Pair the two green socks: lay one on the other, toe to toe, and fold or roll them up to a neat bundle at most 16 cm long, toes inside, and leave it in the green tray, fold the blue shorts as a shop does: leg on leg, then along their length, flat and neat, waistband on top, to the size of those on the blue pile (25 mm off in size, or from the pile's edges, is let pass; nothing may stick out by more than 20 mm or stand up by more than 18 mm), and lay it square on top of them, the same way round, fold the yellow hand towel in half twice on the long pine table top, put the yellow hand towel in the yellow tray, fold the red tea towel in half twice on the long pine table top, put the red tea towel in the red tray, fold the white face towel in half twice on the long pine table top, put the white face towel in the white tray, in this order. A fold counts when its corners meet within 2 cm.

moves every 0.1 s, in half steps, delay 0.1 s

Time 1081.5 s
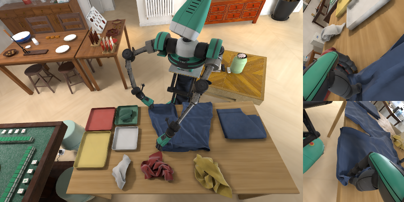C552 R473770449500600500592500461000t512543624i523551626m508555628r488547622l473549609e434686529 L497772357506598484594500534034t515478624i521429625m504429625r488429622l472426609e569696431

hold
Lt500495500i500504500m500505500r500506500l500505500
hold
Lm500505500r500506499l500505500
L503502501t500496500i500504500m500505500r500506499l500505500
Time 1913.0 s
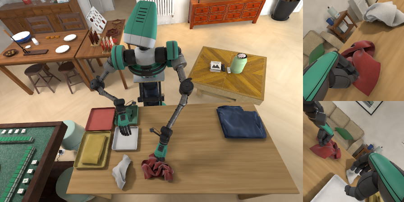C552 R438737374508594467523466409040t515519624i521575625m504575625r488575622l472577609e366711471 L488765336496600492544509589000t514452623i522448626m504449625r488449622l472447609e544693429

Lt503486494
Lt503486493i497512495m500506497
Lt503485493i497513495
Lt503486493
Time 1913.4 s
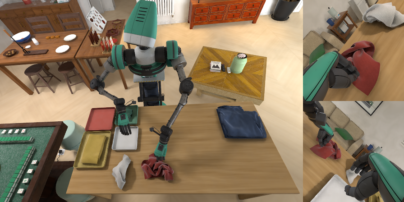C552 R438737375508594467523466409040t515519624i521575625m504575625r488575622l472577609e366711471 L488765336496600492544509589000t513451622i521448626m504449625r488449622l472447609e544692430

Lt504486494i499513495
Lt504489495i500512495m501505497
Lm501505498
Lt504488495
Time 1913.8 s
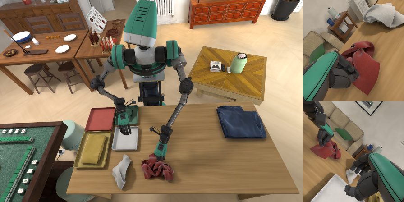C552 R438737375508594467523466409040t515519624i521575625m504574625r488575622l472577609e366711471 L488764336496600492544509589000t513451622i522449626m504449625r488449622l472447609e544692429

Lt503490496i498509496m500504498r500499500l500498501
L501498502500502500500t502504500i499498499m500494500r499491500l499491502
L500500504502506499500t502523503i501481502m500482501r500483500l499481501
L500500506504510499500t502527503i500479501m500477502r500480500l500479500
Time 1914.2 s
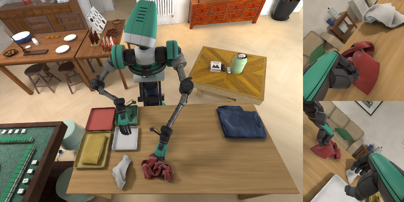C552 R438737375508594467523466409040t515519624i521575625m504575625r488575622l472577609e366711471 L488764336496600492545509589000t513452622i522447626m504447625r487445622l471442610e544692429

L500502506504512499500t501529502i499482500m500484500
L502506506504514499500i498488499m500488499r500489500l501490499
L502508506504512499500i499494499r500493500l501494499
L502508506503508497500
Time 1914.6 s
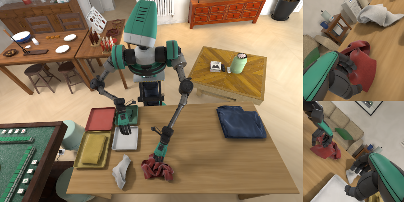C552 R438737375508594467523466409040t515519624i521575625m504575625r488575622l472577609e366711471 L488766338497600495553506585042t515482625i521425626m504425626r487426622l472423610e543693430

L501508504503504497500
L501510502504502499500
L500514500504500499500
L499518498504500499500
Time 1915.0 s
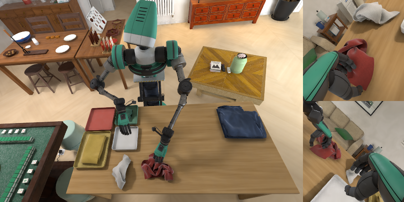C552 R438737375508594467523466409040t515519624i521575625m504575625r488575622l472577609e366711471 L489768339498600498556502583046t515484624i521423626m504422625r487423622l472420609e542694430

L499518498
L499518498501500497500
L499514498501500497500
L499510498
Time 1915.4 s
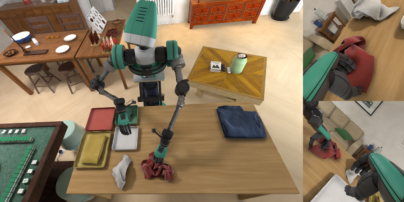C552 R438737375508594467523466409040t515519624i521575625m504574625r488575622l472577609e366711471 L488771338500600500556501583046t515484624i521423626m504423625r487423622l472420609e537696430

L500510500i500499500
Li500498500
hold
Li500497500m501498501
hold
Lt500495500i500503500m500503501r500505500l500505500
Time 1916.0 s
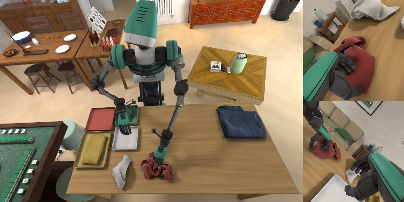C552 R438737375508594467523466409040t515519624i521575625m504574625r488575622l472577609e366711471 L488772338499600499556501583045t515484624i521424625m504424625r487423622l472420609e535696430

Lm500504501r500506500
Lt500495500i500504500l500505500
L501508502t500496500i500504500m500505500r500506499l500505500
L501510502t500496500i500504500m500505500r500506500l500505500
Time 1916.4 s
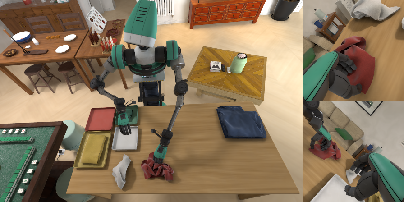C552 R438737375508594467523466409040t515519624i521575625m504574625r488575622l472577609e366711471 L488771337499600499556501583037t515479624i521427625m504427625r487428622l472425609e535696430

L503508501t500496500r500506500l500505500
L503508501t500496500i500504500m500504500r500505500l500505500
Lt500495500m500504501r500506500l500505500
Lt500495500i500503501m500504501r500506500l500505500
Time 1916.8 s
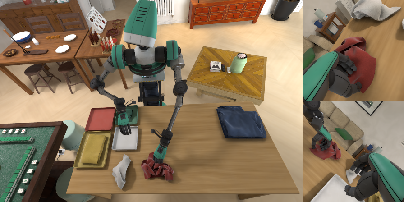C552 R438737375508594467523466409040t515519624i521575625m504574625r488575622l472577609e366711471 L488772337499600499556501583029t515475625i521431625m504432625r487435622l472432609e534696429

Lt500495500i500503501m500504501r500506500l500505500
Lt500495500i500504500m500505500r500506500l500505500
L503510503t500495500i500506500m500505500r500506500l500505500
Lt500495500i500507500m500505500r500506500l500505500
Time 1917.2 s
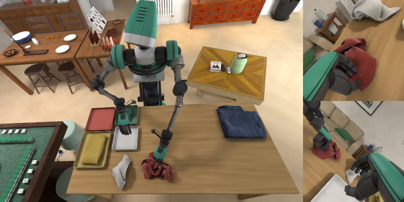C552 R438737375508594467523466409040t515519624i521575625m504575625r488575622l472577609e366711471 L488771337499600499556501583019t515469625i521434626m504437625r487442622l472438609e533696429

Lt500495500m500505500r500506500l500505500
Lt500495500i500507500m500505500r500506499l500505500
Lt500495500i500507499m500505500r500506499l501505500
Lt500495500i500507499m500505500l501506500
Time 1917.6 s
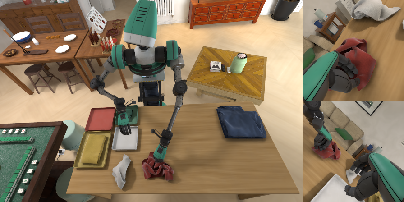C552 R438737375508594467523466409040t515519624i521575625m504574625r488575622l472577609e366711471 L488771337499600499556501583007t515464625i521441626m504442625r487450622l472444609e533696429

Lt500494500i500507500m500505500l500506500
Lt500493500i500506500m500505500l500505500
Lt500492499i500507499m500506500
Lt500492499i500506498m500501499
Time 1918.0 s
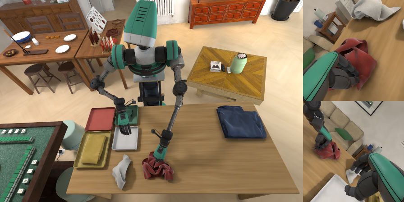C552 R438737375508594467523466409040t515519624i521575625m504574625r488575622l472577609e366711471 L488771337499600499556501583000t515461626i521446627m504446626r487453621l472450609e533696429

Lt501487495i499510496m500503498
Lt502478491i499514494m500505497
Lt503472488i498516493m501509496
Li498514494m501509497
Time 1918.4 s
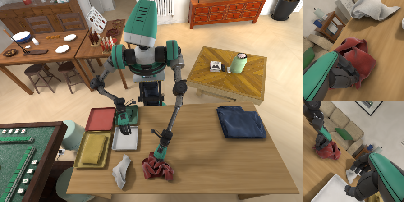C552 R438737375508594467523466409040t515519624i521575625m504574625r488575622l472577609e366711471 L488772337500600500556500583000t515457625i521452625m503447625r487453621l472451609e533696429

hold
hold
Lt504480491i495510496
hold
hold
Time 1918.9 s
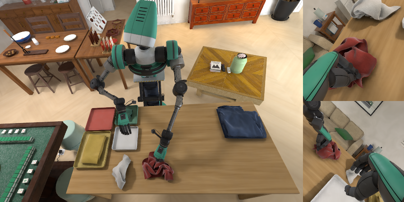C552 R438737375508594467523466409040t515519624i521575625m504574625r488575622l472577609e366711471 L488772337500600500556500583000t514451623i524455624m504449625r487453621l472451609e533696429

Li495508496
L501506502
hold
L501504502
Li497510495
L501502502
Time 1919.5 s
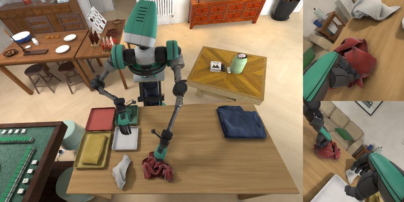C552 R438737375508594467523466409040t515519624i521575625m504575625r488575622l472577609e366711471 L488772337500600500556500583000t513451623i522455624m504449625r487453621l472451609e533696429

hold
hold
L501500502
hold
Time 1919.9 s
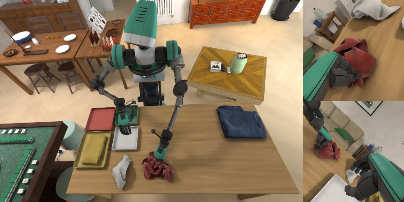C552 R438737375508594467523466409040t515519624i521575625m504575625r488575622l472577609e366711471 L488772337500600500556500583000t513451623i522455624m504449625r487453621l472451609e534696429

hold
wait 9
L501498502
L503494503498500501500
L503490503496500501500
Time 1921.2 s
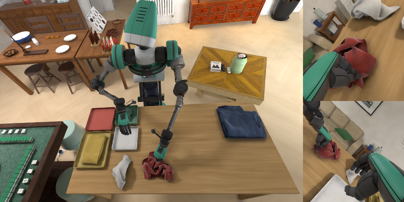C552 R438737375508594467523466409040t515519624i521575625m504574625r488575622l472577609e366711471 L488772338500600500556500583000t513451623i522455624m504449625r487453621l472451609e534696429

L502486506497500503500
L502484506497500503500
L502484506497500503500
L502484506495500504500
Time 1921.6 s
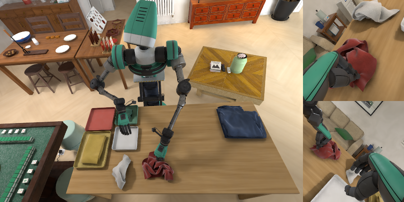C552 R438737375508594467523466409040t515519624i521575625m504575625r488575622l472577609e366711471 L489769338498600498556503583000t512451623i522455624m504451625r487453621l472451609e540695430

L505484507
L505484507496500501500
L502486506496500501500e522488500
L502488506497500503500t503506501i499495501m500499500r500496500l500496500
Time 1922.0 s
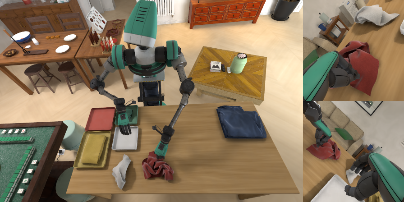C552 R438737375508594467523466409040t515519624i521575625m504574625r488575622l472577609e366711471 L489766339496600495555507583000t512451623i522455624m504451625r487453621l472451609e546694431

hold
L501496502i499495501
Lt504489495i499504498m500504498
L501498502t505482492i499508497m501506497
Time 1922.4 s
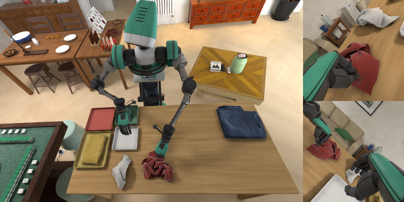C552 R438737375508594467523466409040t515519624i521575625m504574625r488575622l472577609e366711471 L489764340495600493555509583000t512452623i521454623m504449625r487449621l472447609e549693431

hold
Lt505485494i499506498
Lt505489496i499504498m500505498
Lt504492497i499503499m500504499
Lt504496498i500501499m500503499
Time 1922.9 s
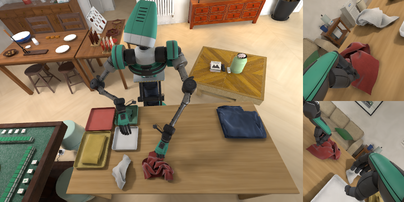C552 R438737375508594467523466409040t515519624i521575625m504575625r488575622l472577609e366711471 L489764340495600493555508583000t512450622i520454624m504449625r487449621l472447609e549693431

hold
Lt504500500i500499500m500502499
hold
Lt504497499i500499500
Lt504497499
hold
Lt504496499m500502499
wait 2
Lt504497499
Li500498500m500501499
hold
Lt504496499i500499500m500502499
Lt504495499i500500499
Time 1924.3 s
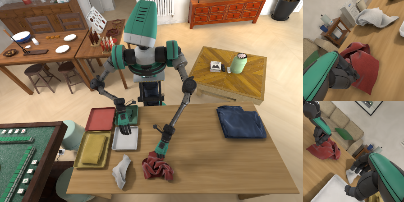C552 R438737375508594467523466409040t515519624i521575625m504574625r488575622l472577609e366711471 L489764340495600493555508583000t511452623i521455624m503450625r487449621l472447609e549693431

hold
Lt504497499i500498500m501501499
Lt504500500i500497501m501501500
hold
Lt504495499i500499500m500502499
Lt504496499
Lt504497499
Lt504499500i500498500m500501499
hold
Lt504496499i500499500m500502499
hold
Lt504497499
hold
Li500498500
Li500499500
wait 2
Li500498500
L499500503t504503501i500492502m500496501r500495501l499495501
L500500506502498499500t503520503i502478504m499485502r499483502l498483502
L499500509t504532502i501467502m500473502r500473501l499473501
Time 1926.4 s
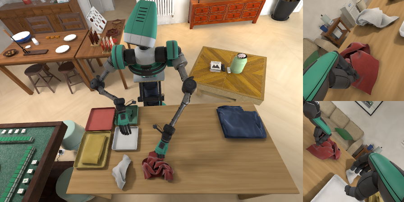C552 R438737375508594467523466409040t515519624i521575625m504575625r488575622l472577609e366711471 L489764340495600493555508583000t511452622i521455624m503450625r487448621l472446610e549693431

L499502509503496497500t505530503i502467501m499472501r501479500l500477500
L500504511503494497500t501522500i499480499m501483499l501487499
L500502511503496497500t500511499i499490498m501491498r500492499l502492498
L499502509504496499500
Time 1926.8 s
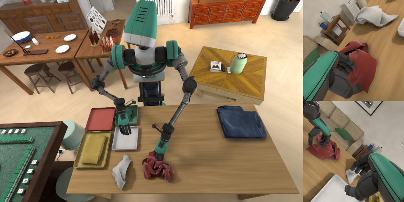C552 R438737375508594467523466409040t515519624i521575625m504574625r488575622l472577609e366711471 L489765342497600495553506585046t516483625i522422626m503421627r488423622l471420611e550692431

L498500507i500498499
L500500504502500499500
hold
hold
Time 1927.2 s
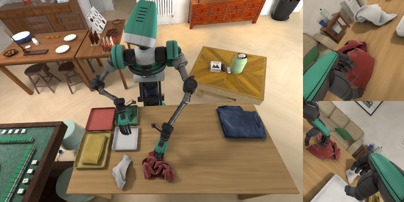C552 R438737375508594467523466409040t515519624i521575625m504574625r488575622l472577609e366711471 L489765344498600497551504586056t515489624i521418626m504418625r487418622l473415609e551692431

hold
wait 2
L497500499500502500500
L495502498500508500500
L491504499502516499500
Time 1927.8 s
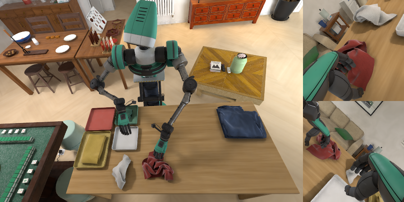C552 R438737375508594467523466409040t515519624i521575625m504574625r488575622l472577609e366711471 L489765344498600497553503585056t515489624i521418626m504417625r487417622l473415609e550692431

L489506498501522497500
L486510497501526497500
L488512496502528499500
L490514495502522499500
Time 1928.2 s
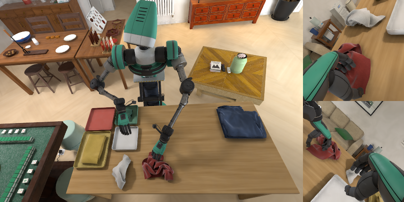C552 R438737375508594467523466409040t515519624i521575625m504575625r488575622l472577609e366711471 L486767343499600499566502575056t515489624i521418626m504417625r487417622l473415609e545694430

L495514498502516499500
L497514499500510500500
L500514500500508500500
L500514500
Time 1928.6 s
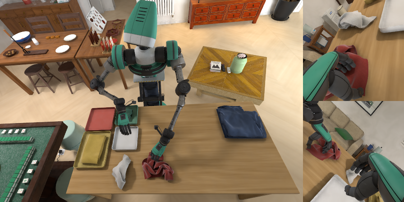C552 R438737375508594467523466409040t515519624i521575625m504574625r488575622l472577609e366711471 L485770343499600500574501567056t515489624i521418626m504417625r487417622l473415609e538696430

L498512501499502498500
L500508500
L500506500
L501506502500500500500r500499500
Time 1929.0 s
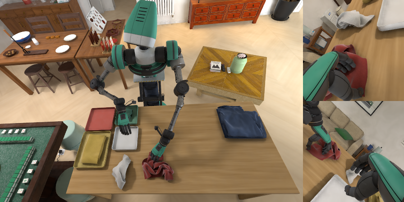C552 R438737375508594467523466409040t515519624i521575625m504574625r488575622l472577609e366711471 L485772343499600499575501566056t515489624i521418626m504418625r487418622l473415609e536697430

Lm500499501
hold
hold
Lt500494500i500505500m500504501r500505500l500505500
hold
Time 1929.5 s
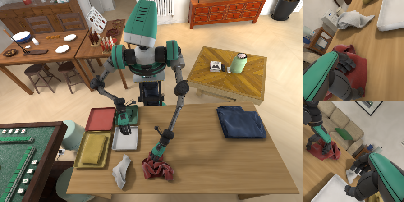C552 R438737375508594467523466409040t515519624i521575625m504574625r488575622l472577609e366711471 L485772343499600499575502566056t515489624i521418626m504418625r487417622l473415609e536697430

Li500505500m500504501r500505500l500505500
L503506501t500496500i500506500m500505500r500505500l500505500
Lt500496500r500505500l500505500
Li500506500m500505500r500505500l500505500
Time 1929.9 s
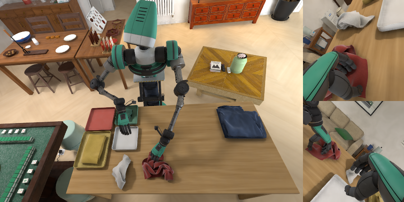C552 R438737375508594467523466409040t515519624i521575625m504574625r488575622l472577609e366711471 L485772342499600499575502566044t515482624i521425626m504423625r487423622l473422609e536697430

Lt500496500i500506500m500504501r500505500l500505500
Li500506500m500504501r500505500l500505500
Lt500496500i500506500m500504501r500505500l500505500
Lt500496500i500506499m500504500r500505500l500505500
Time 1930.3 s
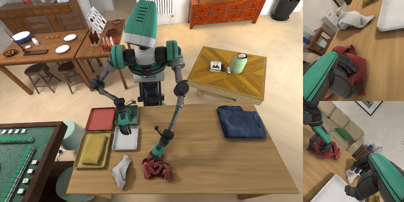C552 R438737375508594467523466409040t515519624i521575625m504575625r488575622l472577609e366711471 L485772342499600499575502566034t515479624i521432626m504427625r487429622l473429609e536697430

Lt500496500i500506499m500504500r500505500l500505500
Lt500496500i500506500m500504501r500505500l500505500
Lt500496500m500504501r500505500l500505500
Lt500496500i500504500m500504501r500506500l500505500
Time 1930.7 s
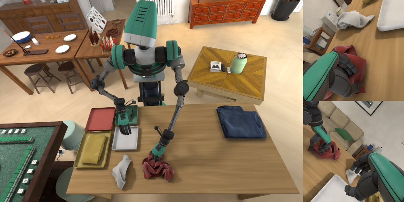C552 R438737375508594467523466409040t515519624i521575625m504574625r488575622l472577609e366711471 L485772342499600499575502566024t515475624i521439625m504432625r487434622l472435609e536697430

Lt500495500i500505500m500504500r500506500l500505500
Lt500495500i500505500m500504500r500506500l500505500
Lt500495500i500505500m500504501r500506500l500505500
Lt500495500i500506500m500503501r500506500l500505500
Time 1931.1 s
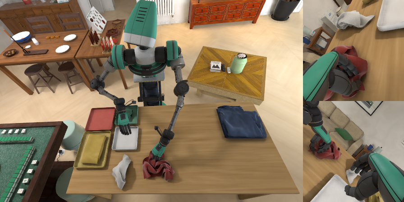C552 R438737375508594467523466409040t515519624i521575625m504574625r488575622l472577609e366711471 L485772342499600499575501566014t515470625i521444626m504438624r487440622l472441609e536697430

Lt500495500i500506500m500503501r500506499l500505500
Lt500494500i500506499m500504501r500507499l500505500
Lt500494500i500506499m500504501r500506499l500505500
Lt500493500m500504501r500505500l500505500
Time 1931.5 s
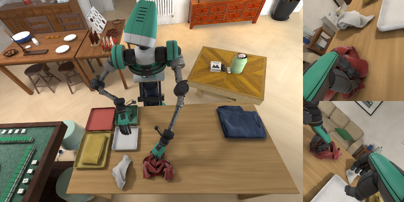C552 R438737375508594467523466409040t515519624i521575625m504574625r488575622l472577609e366711471 L485772342499600499575501566004t515465625i521450626m504443625r487447622l472447609e536697430

Lt500492500m500504501r500505500
Lt501494499m500504500
Lt501497498m500505500
Lt501497498m500505500
